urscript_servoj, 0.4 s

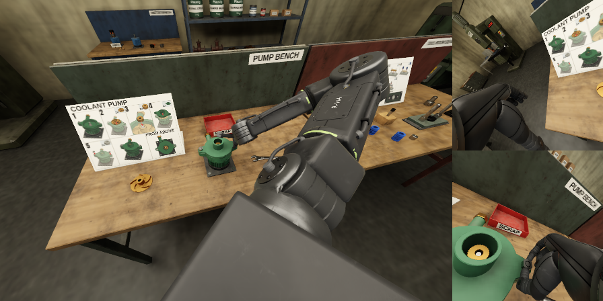R joints 32 108 -67 134 29 -65 127, 336 -487 117, 16 -1 -99, 40 -91 7, 6, tips 15 26 89, 15 52 91, 5 36 56, -8 34 51, -18 33 46. L joints 104 37 -90 105 68 -81 69, 559 103 305, 0 0 -100, -100 0 0, 81, tips 13 10 103, 18 -89 104, 3 -90 105, -11 -90 102, -24 -88 86. Torso joints 750. Base. Head -56 48. Camera 97 -66 599, 38 -56 -74, -83 -56 0
servoj([0.5591, 1.8830, -1.1718, 2.3420, 0.5118, -1.1356, 2.2242]) # right
rq_move(237) # right
set_thumb([0.015, 0.026, 0.089]) # right
set_index([0.015, 0.052, 0.091]) # right
set_middle([0.005, 0.036, 0.056]) # right
set_ring([-0.008, 0.034, 0.051]) # right
set_little([-0.018, 0.033, 0.046]) # right
servoj([1.8094, 0.6518, -1.5768, 1.8261, 1.1903, -1.4125, 1.2057]) # left
rq_move(0) # left
set_thumb([0.013, 0.010, 0.103]) # left
set_index([0.018, -0.089, 0.104]) # left
set_middle([0.003, -0.090, 0.105]) # left
set_ring([-0.011, -0.090, 0.102]) # left
set_little([-0.024, -0.088, 0.086]) # left
set_torso([0.750])
set_base([0.000, 0.000, 0.0000])
set_head([-0.9704, 0.8300])

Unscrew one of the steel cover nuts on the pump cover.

servoj([0.4362, 2.0635, -1.2224, 2.1680, 0.2031, -0.2262, 1.6895]) # right
rq_move(255) # right
set_thumb([0.015, 0.031, 0.088]) # right
set_index([0.016, 0.044, 0.088]) # right
set_middle([0.005, 0.037, 0.054]) # right
set_ring([-0.008, 0.035, 0.048]) # right
set_little([-0.017, 0.034, 0.044]) # right
servoj([1.8083, 0.6503, -1.5773, 1.8215, 1.1903, -1.4108, 1.2030]) # left
set_base([0.000, 0.000, 0.0005])
set_head([-0.9685, 0.8296])
